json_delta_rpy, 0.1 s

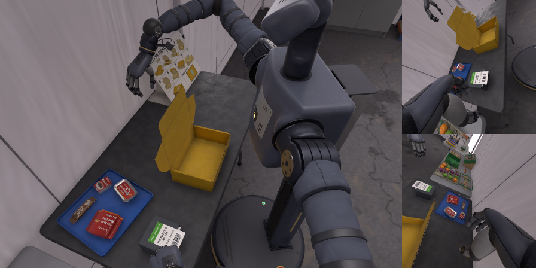R 501 -261 1151, -5 2 -100, 72 70 -2, 45, tips 15 17 124, 21 77 125, 4 77 125, -12 77 121, -28 79 109. L 408 352 1003, 10 4 -99, -26 97 2, 45, tips 15 -16 124, 21 -77 125, 4 -77 125, -12 -78 121, -28 -79 109. Base. Camera 327 555 1759, -3 -68 -73, -100 7 -3

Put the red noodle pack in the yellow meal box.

{"right": {"grip": 0.46}, "base": {"forward": 1.7, "left": 0.0, "turn_left": -3.5}}
